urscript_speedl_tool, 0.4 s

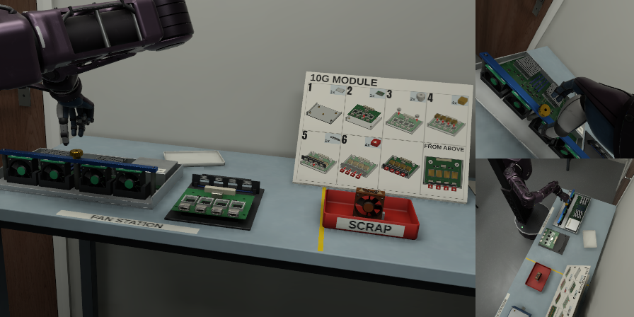R -349 313 1052, 0 100 0, 5 0 100, 55, tips 13 6 104, 20 73 105, 5 73 105, -8 34 55, -18 33 49. Base. Camera 447, 2 31 95, 100 -5 0

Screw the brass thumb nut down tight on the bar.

speedl(in_tool([0.021, -0.092, -0.113, 0.00, 0.00, 0.00]), a=5)
rq_move(26)
set_thumb([-0.001, -0.021, -0.002])
set_index([-0.001, 0.016, 0.000])
set_middle([0.000, 0.020, 0.000])
set_ring([0.000, 0.000, 0.000])
set_little([-0.001, 0.000, 0.002])
set_base([0.000, 0.000, 0.000])
